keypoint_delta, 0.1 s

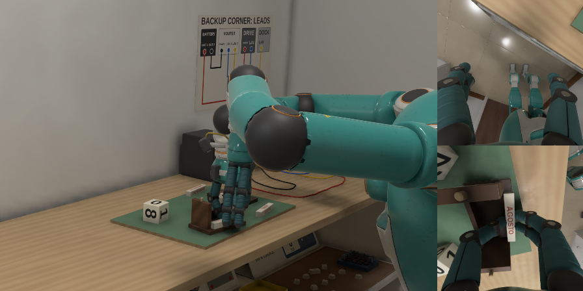R 43 527 1628, 2 100 -2, 68 -3 -73, 10, tips 0 -13 145, 12 14 146, -12 14 146. L 60 403 1321, 0 100 0, 20 0 98, 126, tips 0 75 145, 12 -74 147, -12 -74 147. Camera 564, 1 21 98, 100 -5 0

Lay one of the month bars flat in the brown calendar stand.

R497502502507500495494500511t500510496i500491497m500491497 L500500500
